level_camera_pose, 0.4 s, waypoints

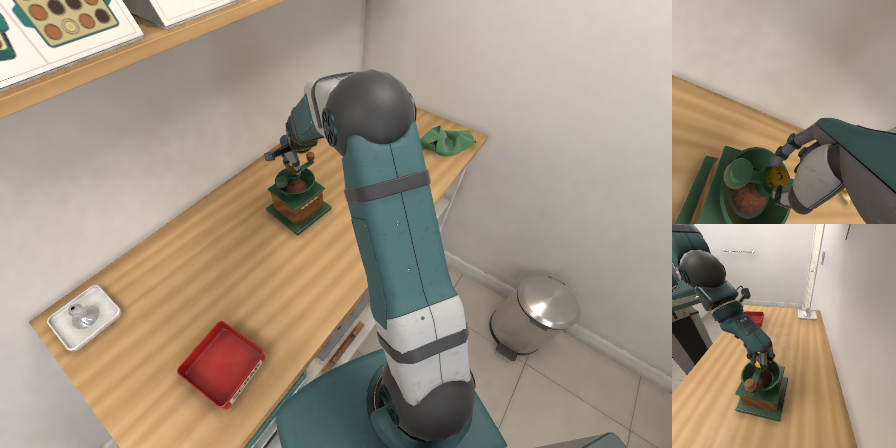R -119 623 694, 0 100 0, -35 0 94, 6, tips 6 32 123, 26 62 125, 6 44 71. Camera 803, 0 78 62, 100 0 0
R470656423500600500465500594006t500500500i500500500m500500500

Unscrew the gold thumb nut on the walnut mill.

R470656424500600500465500594004t492501501i506499500
